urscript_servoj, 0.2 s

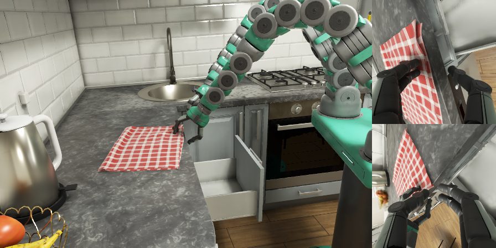R joints 3 11 9 28 75 7 40, 716 -145 895, 56 45 -70, -35 -63 -69, 16, tips 0 -18 146, 12 16 146, -12 16 146. L joints -18 13 -5 26 18 0 -5, 739 -27 844, 60 -15 -79, -77 19 -61, 55, tips 0 37 145, 12 -36 147, -12 -36 147. Camera 598 1084 1324, 11 -93 -36, -99 -9 -6
servoj([0.0572, 0.1848, 0.1606, 0.4927, 1.3160, 0.1272, 0.6908]) # right
rq_move(222) # right
set_thumb([0.000, -0.018, 0.146]) # right
set_index([0.012, 0.016, 0.146]) # right
set_middle([-0.012, 0.016, 0.146]) # right
servoj([-0.3072, 0.2291, -0.0882, 0.4510, 0.3114, -0.0021, -0.0856]) # left
rq_move(143) # left
set_thumb([0.000, 0.037, 0.145]) # left
set_index([0.012, -0.036, 0.147]) # left
set_middle([-0.012, -0.036, 0.147]) # left

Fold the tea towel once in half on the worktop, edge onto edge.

servoj([0.0874, 0.1904, 0.2011, 0.4876, 1.2266, 0.1452, 0.4679]) # right
servoj([-0.3062, 0.2294, -0.0904, 0.4504, 0.3130, -0.0011, -0.0841]) # left
rq_move(144) # left
set_index([0.012, -0.035, 0.146]) # left
